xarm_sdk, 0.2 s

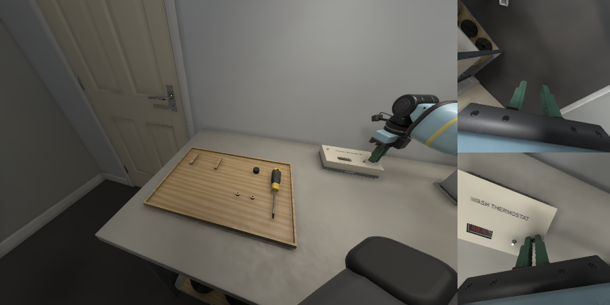R 392 -748 59, 2 0 -100, -16 -99 0, 8. L 518 537 106, -1 1 -100, 0 100 1, 30. Base. Head -25 36. Camera 210 -37 428, 73 -34 -59, -42 -91 0
right.set_servo_cartesian([391.6, -748.4, 59.2, -179.9, -0.9, -9.1])
right.set_gripper_position(60)
left.set_servo_cartesian([518.3, 536.9, 105.5, 179.4, -0.4, -179.9])
left.set_gripper_position(232)
base.move(0.0, 0.0, 0.0)
head.move(-25.0, 36.0)

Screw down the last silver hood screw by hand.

right.set_servo_cartesian([391.3, -748.2, 59.2, -179.7, -0.9, -9.7])
right.set_gripper_position(0)
left.set_servo_cartesian([518.2, 536.9, 105.5, 179.4, -0.4, -179.9])
base.move(-0.1, 0.0, 0.0)
